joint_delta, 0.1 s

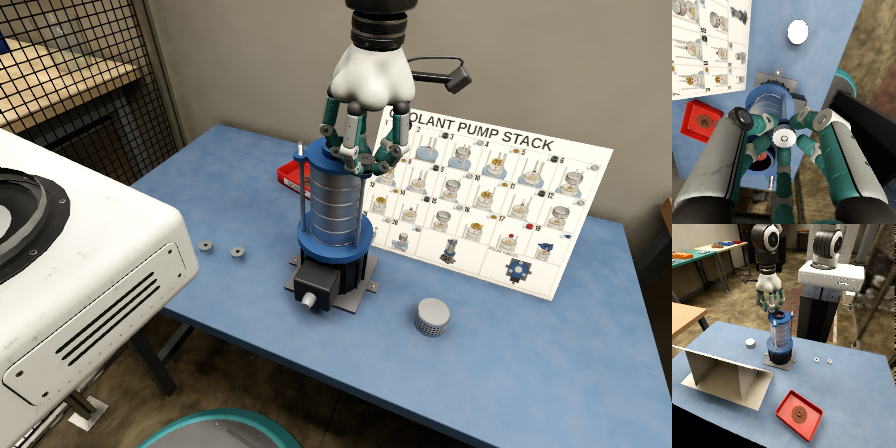R joints 21 12 128 0 40 -165, 437 -141 312, 0 0 -100, -82 58 0, 32, tips 0 -25 147, 23 -7 147, 14 20 146, -14 19 146, -23 -8 146. Torso joints 804. Base. Camera 34 -304 584, 66 33 -68, 48 -88 3

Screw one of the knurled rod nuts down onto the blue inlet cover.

R501501501500498487491t500506500i495501500m498497500r503496500l504502500 B500500500
